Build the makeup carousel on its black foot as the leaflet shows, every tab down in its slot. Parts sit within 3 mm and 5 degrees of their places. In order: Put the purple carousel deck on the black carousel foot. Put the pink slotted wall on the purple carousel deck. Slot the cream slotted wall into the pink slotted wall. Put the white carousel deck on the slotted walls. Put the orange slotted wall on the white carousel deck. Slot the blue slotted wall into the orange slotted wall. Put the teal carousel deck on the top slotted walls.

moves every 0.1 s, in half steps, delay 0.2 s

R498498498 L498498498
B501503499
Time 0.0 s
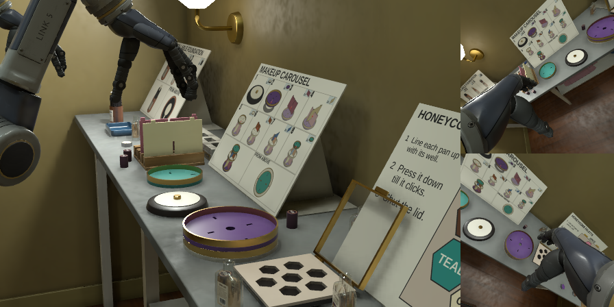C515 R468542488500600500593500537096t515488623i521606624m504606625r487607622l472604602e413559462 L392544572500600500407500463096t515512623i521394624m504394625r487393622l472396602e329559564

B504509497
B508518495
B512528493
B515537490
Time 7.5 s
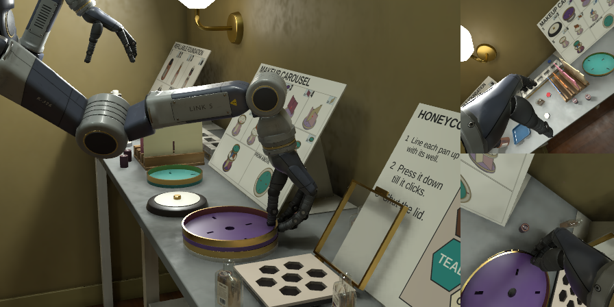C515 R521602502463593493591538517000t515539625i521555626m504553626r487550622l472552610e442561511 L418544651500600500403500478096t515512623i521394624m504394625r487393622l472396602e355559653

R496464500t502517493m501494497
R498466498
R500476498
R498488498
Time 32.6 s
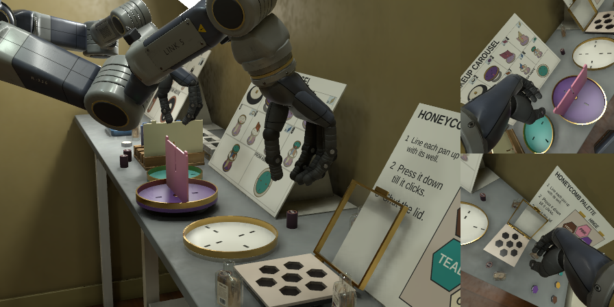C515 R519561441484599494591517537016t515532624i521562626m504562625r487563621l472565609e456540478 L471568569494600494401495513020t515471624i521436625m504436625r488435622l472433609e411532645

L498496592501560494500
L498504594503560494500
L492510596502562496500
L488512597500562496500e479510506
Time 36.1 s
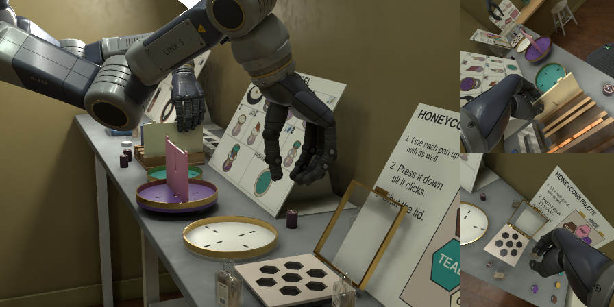C515 R519561441484599494591517537016t515532624i521562626m504562625r487563621l472565609e456541478 L468585626500600500476500597003t515462625i521443625m504445625r487445622l472443609e389545654

L498486500t501492497i500502499m500501499l500502500
L498474500t501486495i499504498m501502498
L498464500t501483494i499506497m501504498r500503499e505476506
L498462500i499507497
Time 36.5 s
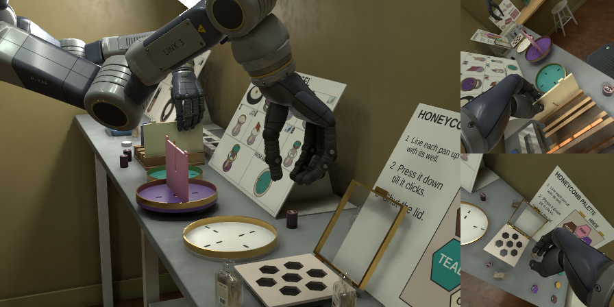C515 R519561441484599494591517537016t515532624i521562626m504562625r487563621l472565609e456541478 L468584626500600500476500597001t515462625i521445626m504447625r487449622l473448609e390545654

L498464500m500505498r501504498
L498474498i500508497
L498488500r501501499
L498496500
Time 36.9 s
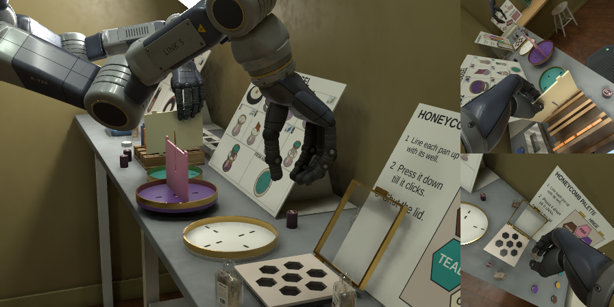C515 R519561441484599494591517537016t515532624i521562626m504562625r487563621l472565609e456541478 L468577626500600500476500597000t515459624i521444625m504447625r487451622l472449610e390540656

hold
hold
L499486486
L501472470
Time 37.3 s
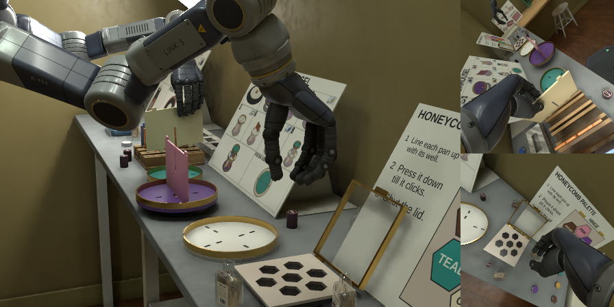C515 R519561441484599494591517537016t515532624i521562626m504562625r487563621l472565609e456541478 L468575626500600500476500597000t516460624i521444625m504447625r488450622l472449610e390540656

L502458448
L504450430500502500500e527482492
L505442420498504502500e535474489
L505438416496504502500e541470485
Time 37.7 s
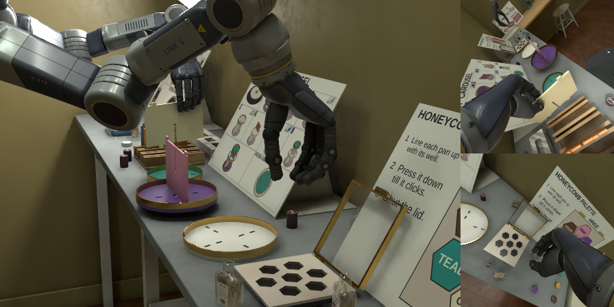C515 R519561442484599494591517537016t515532624i521562626m504562625r487563621l472565609e456541478 L468570620500600500476500597000t516460624i521444625m504447625r488450622l472449610e392538655

L507438414496504502500e548468480
L511440413498504502500e550468474
L512450409498506502500e553470468
L512460405496506502500e553478462
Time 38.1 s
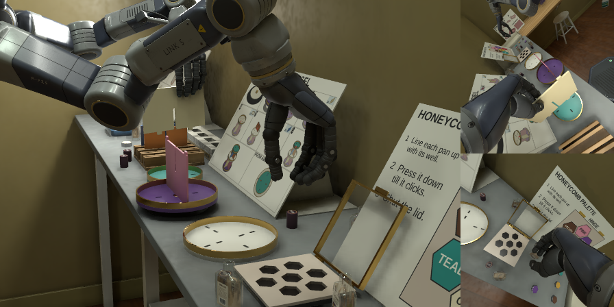C515 R519561441484599494591517537016t515532624i521562626m504562625r487563621l472565609e456541478 L470557602499600498479501598000t516460624i521444625m504447625r488450622l472449610e400532652

L512474401496504502500e556482457
L513482399498504502500e552488452
L511488397498506502500e551490448
L509492396496504500500e549490446
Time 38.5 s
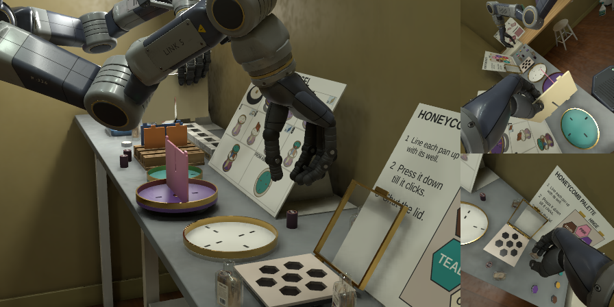C515 R519561441484599494591517537016t515532624i521562626m504562625r487563621l472565609e456541478 L473549581497600497483503598000t516460624i521444625m504447625r488450622l472449610e412527645

L506500404496504500500e543494447
L505502416e534496453
L503510436498502500500
L502518456
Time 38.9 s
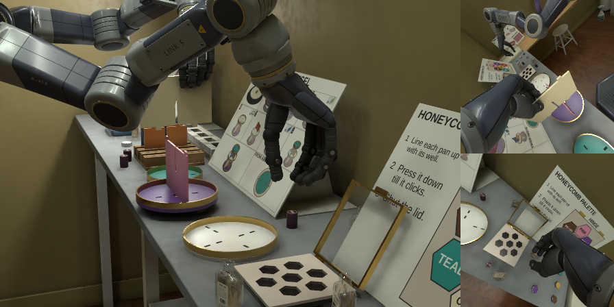C515 R519562441484599494591517537016t515532624i521562626m504562625r487563621l472565609e456541478 L476547559496600495486504599000t516460624i521444625m504447625r488450621l472449610e422524633

L502526478
L499530494
L496520502t499486495i499509497r499500500
hold
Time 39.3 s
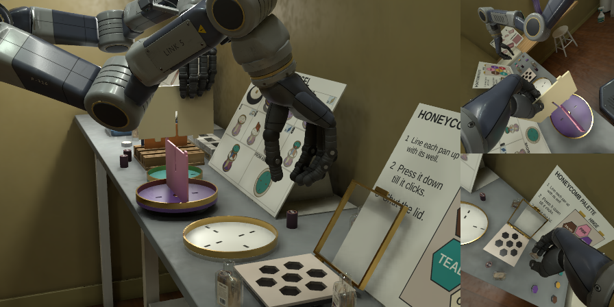C515 R519562441484599494591517537016t515532624i521562626m504562625r487563621l472565609e456541478 L477551548495600495487505599000t516460624i521444625m504447625r488450621l472449610e426526627

hold
L498498502
hold
L496498504498498500500
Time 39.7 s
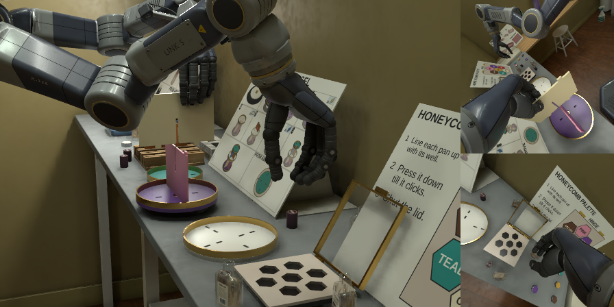C515 R519561441484599494591517537016t515532624i521562626m504562625r487563621l472565609e456541478 L477554548495600494487505599000t515460625i521444625m504447625r487450622l472449610e426528627

L494500503498496502500
L494506503498496502500
L496514504
L496522502
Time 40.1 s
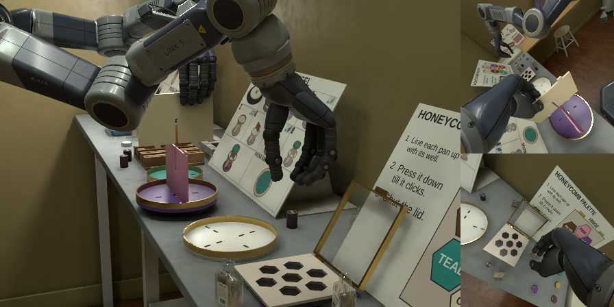C515 R519561441484599494591517537016t515532624i521562626m504562625r487563621l472565609e456541478 L477554548495600493485506599000t515460625i521444625m504447625r487450622l472449610e425528628

L496530502e496510504
L496538502
L496542504
L494542503
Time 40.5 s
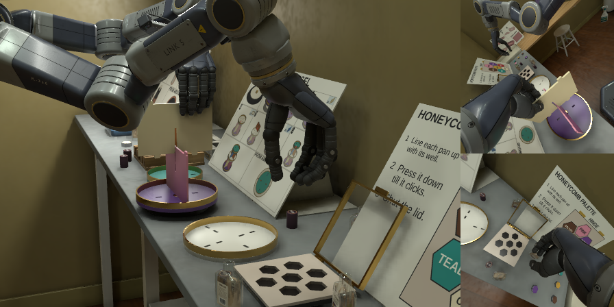C515 R519561441484599494591517537016t515532624i521562626m504562625r487563621l472565609e456541478 L476560548495600493485506599000t515460625i521444625m504447625r487450622l472449610e424531629

L496536504
L496532502
L496530502
L496538502
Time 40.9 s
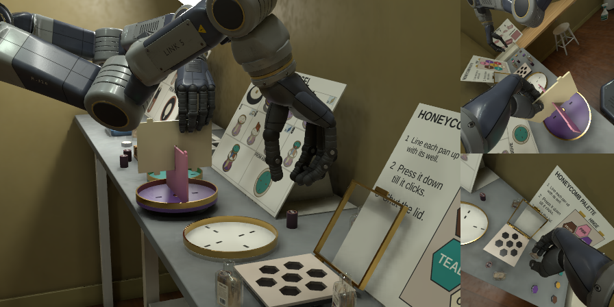C515 R519561441484599494591517537016t515532624i521562626m504562625r487563621l472565609e456541478 L476569549495600493485506599000t515460625i521444625m504447625r487450622l472449610e423536630

L498548500t499486495r501502500
L498548502e494520497
L496546502e494516499
L496538502
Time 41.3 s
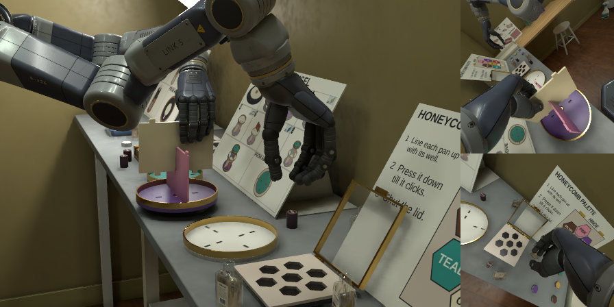C515 R519561441484599494591517537016t515532624i521562626m504562625r487563621l472565609e456541478 L476575549495600492485507599000t514460624i521445625m504447625r487450622l472449610e422540629

L496532502
hold
hold
hold
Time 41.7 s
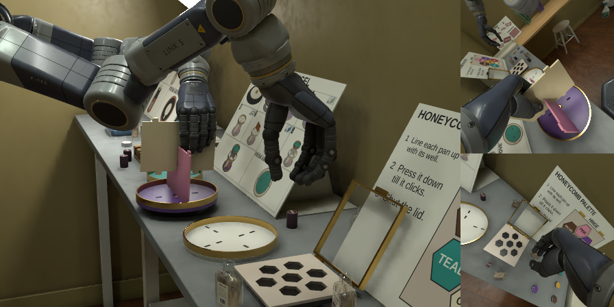C515 R519561441484599494591517537016t515532624i521562626m504562625r487563621l472565609e456541478 L476580549495600492485507599000t514460624i520445625m504447625r487450622l472449610e421542629

L496508500
L496500500t501486495
L496494500
L496490500
L496490500
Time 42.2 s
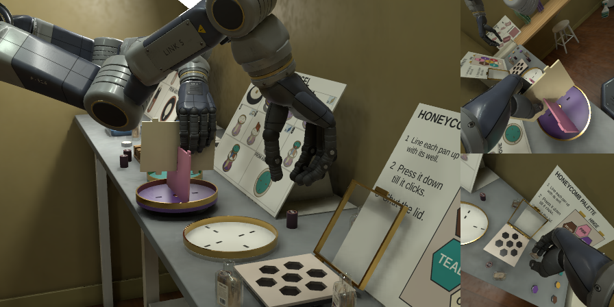C515 R519562441484599494591517537016t515532624i521562626m504562625r487563621l472565609e456541478 L476580549495600493485506599000t514460625i520444625m504447625r487450622l472449610e421542629

hold
hold
hold
L498500502502500498500
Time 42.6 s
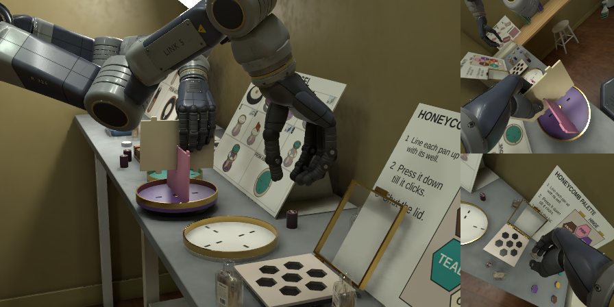C515 R519561441484599494591517537016t515532624i521562626m504562625r487563621l472565609e456541478 L476579548495600493485506599000t514460625i521444625m504447625r487450622l472449610e421541629

L496502502504500498500
L494502501506500499500
L496502500506500499500
L496502500506500499500
L496504502506500499500
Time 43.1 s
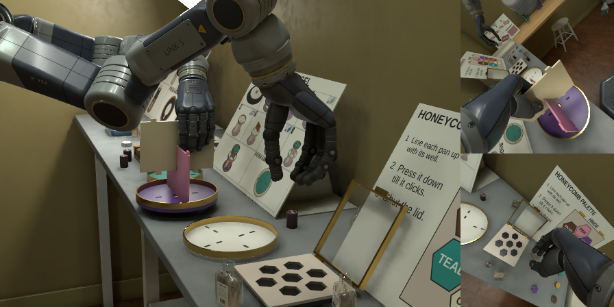C515 R519561441484599494591517537016t515532624i521562626m504562625r487563621l472565609e456541478 L476579549496600496485503599000t514460625i521444625m504447625r487450622l472449610e421541629

L496504504506500499500
L496504504506500499500
L496506504506502499500
L496508502506502499500
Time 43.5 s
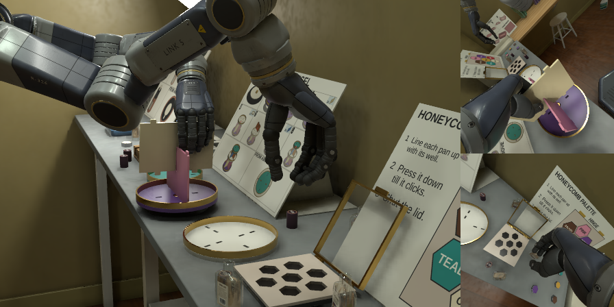C515 R519561441484599494591517537016t515532624i521562626m504562625r487563621l472565609e456541478 L476580549497600500485499599000t515460625i521444625m504447625r487450622l472449610e422539629

L496510502506500499500
L496512504506500499500
L496516504506502499500
L496520504
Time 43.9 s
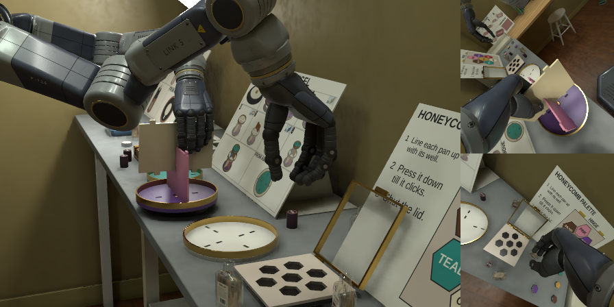C515 R519561441484599494591517537016t515532624i521562626m504562625r487563621l472565609e456541478 L475580549498600504485496599000t515460625i520445625m504447625r487450622l472449610e423538628

L496524506
L496528506t501485494i500507497r500502499
L496530506
hold
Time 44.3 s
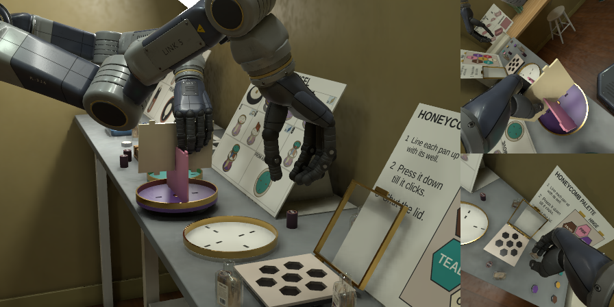C515 R519561441484599494591517537016t515532624i521562626m504562625r487563621l472565609e456541478 L475580548499600505485495599000t515460625i520445625m504448625r488450622l472449610e423538628

hold
hold
L492510503502500500500e500498502
L492500501500500500500e500494504
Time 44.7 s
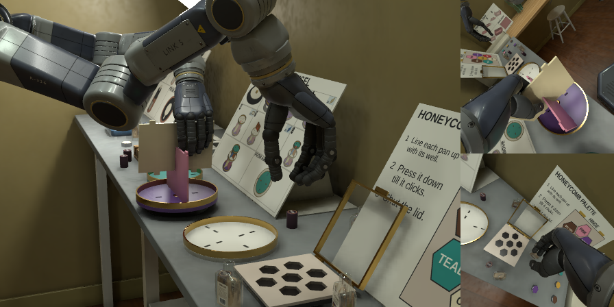C515 R519562441484599494591517537016t515532624i521562626m504562625r487563621l472565609e456541478 L476581549499600505485494599000t516459624i520445625m504448625r487451622l472449610e423538628

L496500502
hold
L496500502
hold
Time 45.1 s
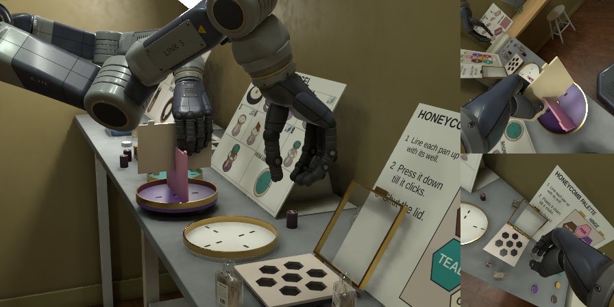C515 R519562441484599494591517537016t515532624i521562626m504562625r487563621l472565609e456541478 L475581549499600506485494599000t516459624i520444625m504447625r487451622l472449610e423537628

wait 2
L498500502t500491498i500505499m500502499r500501499
L498496502t500499500i500501500m500501500r500501500
Lt500501500i500499500m500499500r500499500l500499500
Lt500503500i500498500m500498500r500497500l500497500
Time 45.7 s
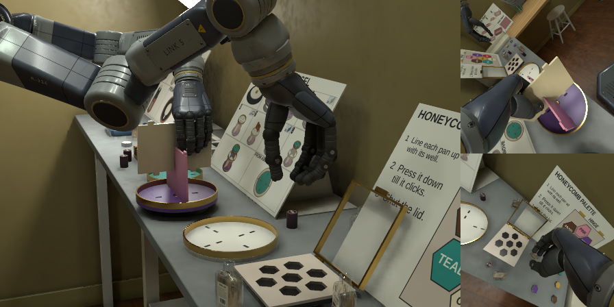C515 R519561441484599494591517537016t515532624i521562626m504562625r487563621l472565609e456541478 L475581549499600506485494599000t516459624i521444625m504447625r487451622l472449610e423537628

Lt500503499i500496499m500496499r500495500l500495500
Lt499506500i500494500m500492500r500492500l499492500
Lt499506500r500488500l500492500
Lt499505500i500498500r500492500l500494500
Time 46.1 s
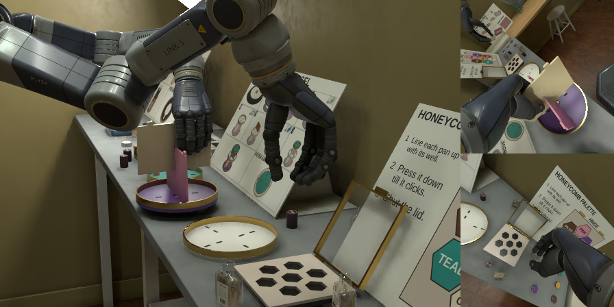C515 R519561441484599494591517537016t515532624i521562626m504562625r487563621l472565609e456541478 L475580549499600506485494599004t517462624i521442625m504445625r487448622l472446609e423537628

Lm500498500r500495500l501494500
Lt499501500
hold
L498498500498498500500i501500500
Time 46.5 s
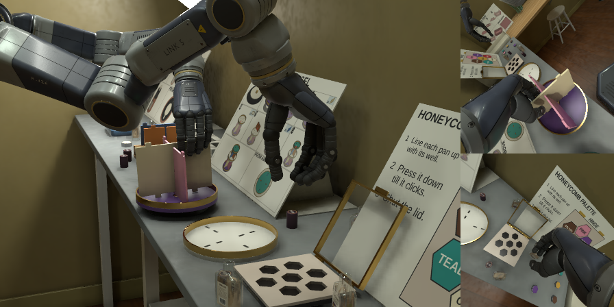C515 R519561441484599494591517537016t515532624i521562626m504562625r487563621l472565609e456541478 L475580549499600506485494599015t516468624i520438625m504438626r487438622l472437609e423537628

hold
L500498500498496498500i501500501
L500498500496494498500
L500500502
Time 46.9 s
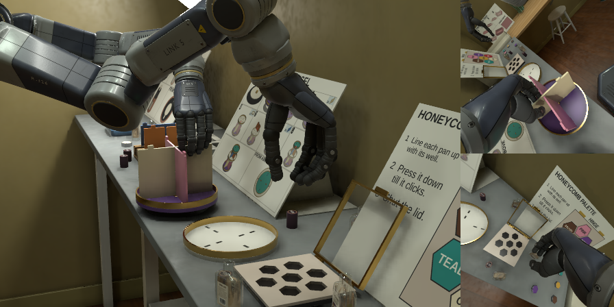C515 R519561441484599494591517537016t515532624i521562626m504562625r487563621l472565609e456541478 L475580549499600505484495599016t515469624i521438625m504438625r487437622l473435609e423537629

L500500502498496500500
L500500500496494500500
Li499500499
L500498500498496498500
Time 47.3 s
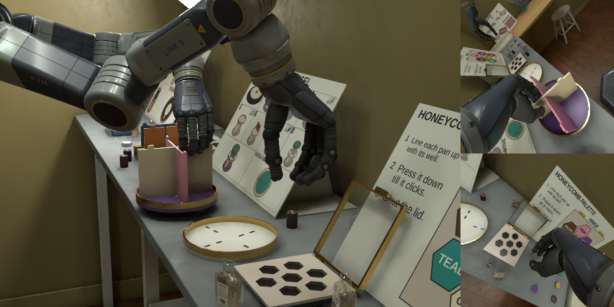C515 R519561441484599494591517537016t515532624i521562626m504562625r487563621l472565609e456541478 L476580548499600503481497598016t515469624i522438626m504438625r487437622l473435609e422538629

L500496500496494498500
hold
hold
L498476500
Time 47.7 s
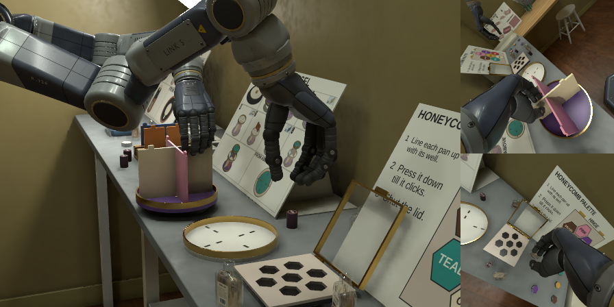C515 R519561441484599494591517537016t515532624i521562626m504562625r487563621l472565609e456541478 L477580548500600500477500597016t515469624i521438625m504438625r487437622l473435609e421539630

L498454502
L495448508
R497498506 L494456518e499478510
R495504530 L488472543e484484529
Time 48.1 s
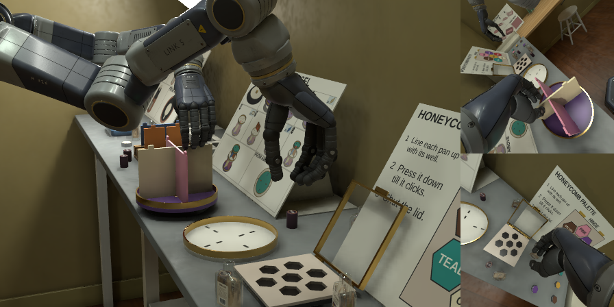C515 R519561441484599494591517537016t515532624i521562626m504562625r487563621l472565609e456541478 L477575548500600500476500597016t515469624i521438625m504438625r487437622l473435609e422537630

R493512560 L482486569
R489516587e490534569 L476494592
R485518601498502502500 L473496604
R483522605498506504500 L473498608
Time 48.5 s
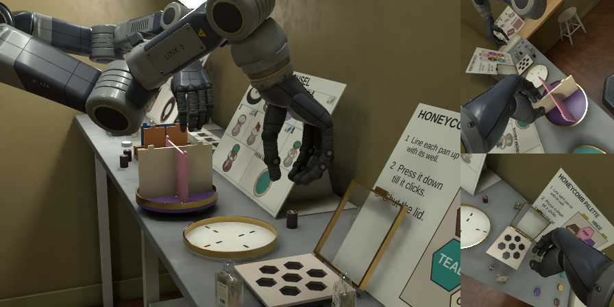C515 R519563447484599494591517537016t515532624i521562626m504562625r487563621l472565609e455544483 L475569556501600500476500597016t515469624i521438625m504438625r487437622l473435609e418534636

R483524605497508508500 L473498608e440510547
R485526601497510510500 L471498606e440504543
R490530597497510510500 L469500606e443502537
R498538596497510510500 L471498606e445502531
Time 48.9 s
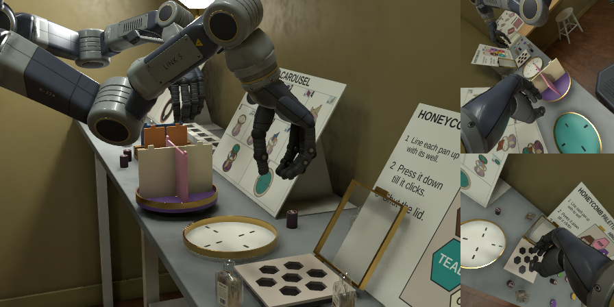C515 R516568470481598493592520533016t515532624i521562626m504562625r487563621l472565609e451552500 L469568580501600499476501597016t515469624i521438625m504438625r487437622l473435609e405538648

R506548593497512512500 L475496606e450500526
R517562582497512512500 L477496606e456498520
R524572568497510510500 L479498605e460498517
R526578548497510508500 L477498604e465494515
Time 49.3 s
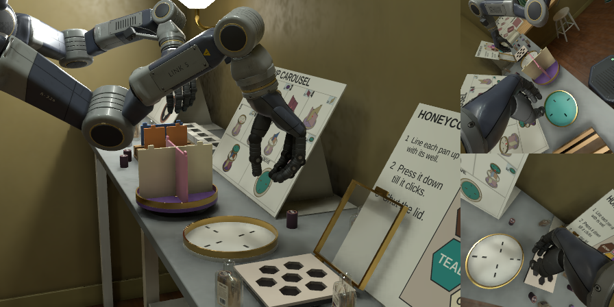C515 R515576491473596493593528525016t515532624i521562626m504562625r487563621l472565609e445557511 L463568603501600499476501597016t515469624i521438625m504438625r487437622l473435609e392538656

R524578526497508506500 L475496604502498502500e469490513
R513564509500504502500 L473498600e471488512
R504546500 L476500588e479488508
R500524496 L480500567
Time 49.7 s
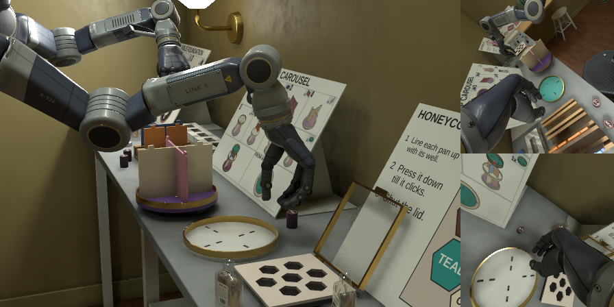C515 R520593503465593492592536517016t515532624i521562626m504562625r487563621l472565609e443558513 L459568627500600499476501597016t515469624i521438625m504438625r487437622l473435609e383537659

L486498545
R498500498 L492498521
hold
hold
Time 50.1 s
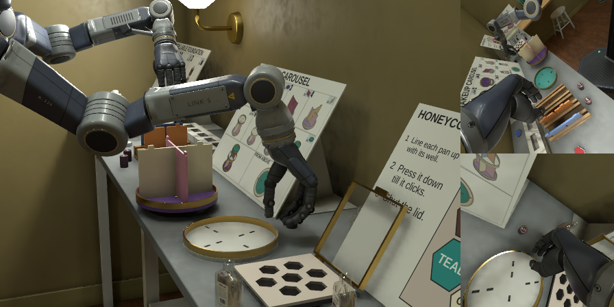C515 R521599503465594493592535517016t515532624i521562626m504562625r487563621l472565609e442560512 L454568643500600499476501597016t515469624i521438625m504438625r487437622l473435609e379536661

hold
L498500498
hold
R499500494
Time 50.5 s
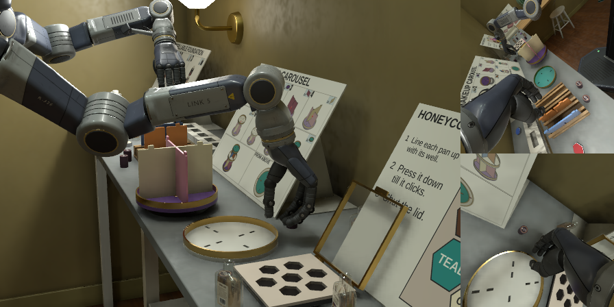C515 R521599503465594493592535517016t515532624i521562626m504562625r487563621l472565609e442560513 L454568644500600500476500597016t515469624i521438625m504438625r487437622l473435609e379536661

hold
hold
hold
R498514498
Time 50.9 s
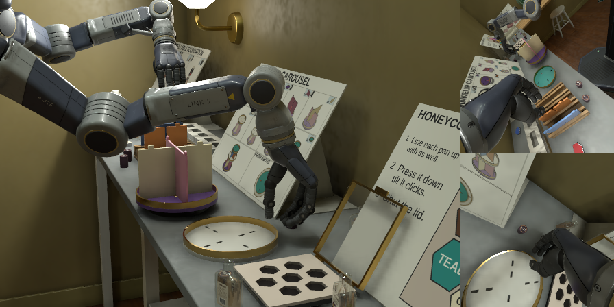C515 R521600502466594493592535517016t515532624i521562626m504562625r487563621l472565609e442560512 L454568644500600500476500597016t515469624i521438625m504438625r487437622l473435609e379536661

R498532500
R496538500
R498532498
R498518498
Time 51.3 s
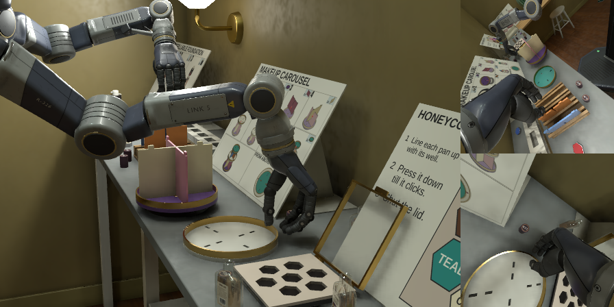C515 R521604503465594493592535517016t515532624i521562626m504562625r487563621l472565609e441561512 L454568644500600500476500597016t515469624i521438625m504438625r487437622l473435609e379536661

hold
hold
R498500500t500504500i500496500m500496500r500496500l500495500
Rt500505500i500495500m500495500
Ri500495500r500496500l500494500
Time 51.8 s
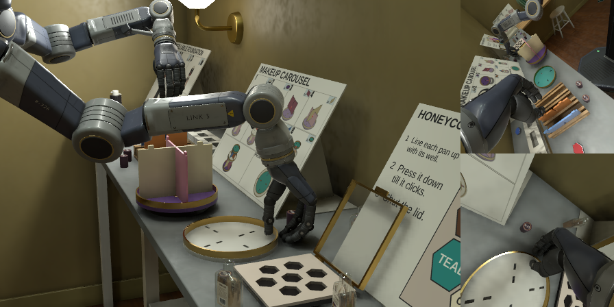C515 R521607503465594493592535517015t515532624i521562625m504562625r487563621l472565609e440563511 L454568644500600500476500597016t515469624i521438625m504438625r487437622l473435609e379536661

R498498498t500504500i500494500m500495500r500496500l500494500
Rt500504500i500494500m500495500r500496500l500494500
Rt500499500i500494500m500495500r500495500l501495500
R498498498t500501500i500498499m500498500r500495500l501496500
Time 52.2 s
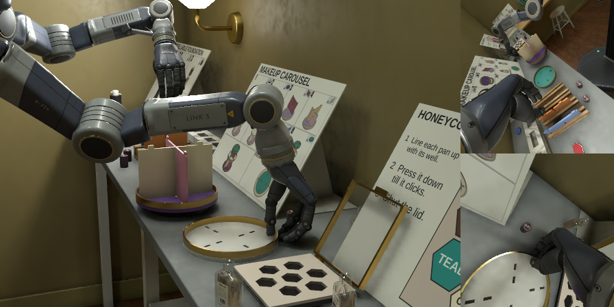C515 R521608503465594493592535517004t515536624i521555626m504556625r487557621l472557609e440563511 L454568644500600500476500597016t515469624i521438625m504438625r487437622l473435609e379536661

R498492498t500508497i499495497m500500499r500493500l500496500
R498484498t501516494i499493496m500499498
R498472498t502521492i499491495m500497498
R498466496t502518494
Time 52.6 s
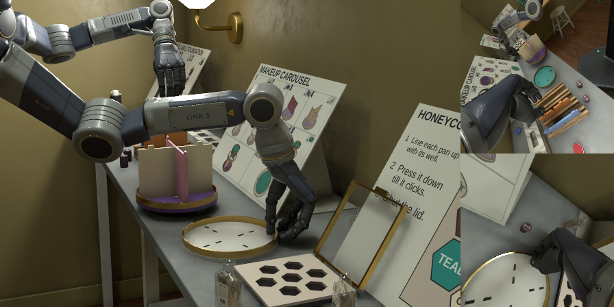C515 R521607503465594493592535517001t515537624i521553626m504553625r487551622l472552610e440563511 L454568644500600500476500597016t515469624i521438625m504438625r487437622l473435609e379536661

R498466496i499489496
R498472498500500502500
R498482500t502517493
hold
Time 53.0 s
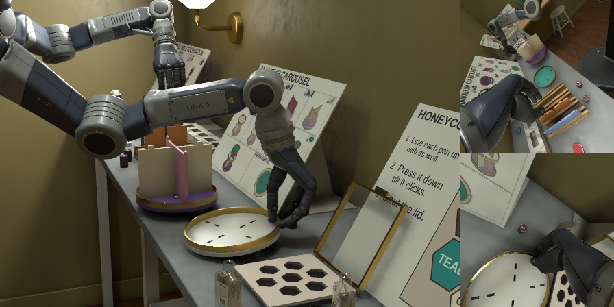C515 R521600502466594493592535517000t515539624i520554626m504554625r487549622l472551609e441561512 L454568644500600500476500597016t515469624i521438625m504438625r487437622l473435609e379536661

hold
hold
R496480498
R494460499502502502500
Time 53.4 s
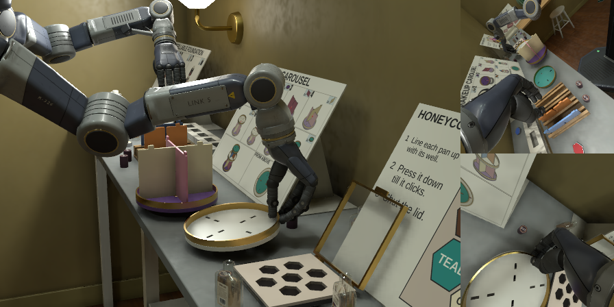C515 R521599503465593493592536517000t515539624i520554626m504553625r487549622l472551609e442560512 L454568644500600500476500597016t515469624i521438625m504438625r487437622l473435609e379536661

R490436505500504502500
R487420513500508504500r501497499e512466519
R484410521500512504500e514458523
R484406529499516506500e514454523
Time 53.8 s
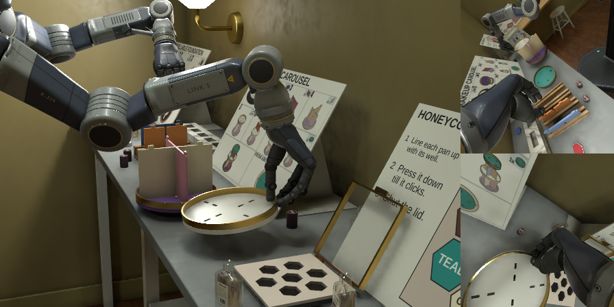C515 R520589503464593493592536515000t515539624i520554626m504553625r487549622l472551609e443558513 L454568644500600500476500597016t515469624i521438625m504438625r487437622l473435609e379536661

R479410534499516506500e512454525 L498498498
R474420544499516506500
R470438552499516506500
R463456559499516508500
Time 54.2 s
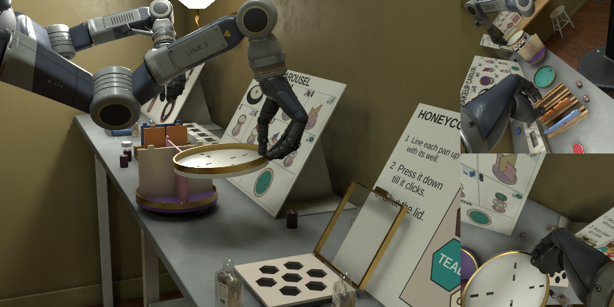C515 R516570511461592498592539504000t515538624i520554626m504553624r488547621l472551609e446549519 L454568644500600500476500597016t515469624i521438625m504438625r487437622l473435609e379536661

R452476568501516508500r500499500
R444494573501516506500
R440510573499514506500
R442518567499514506500t501517493m500496498r500501500
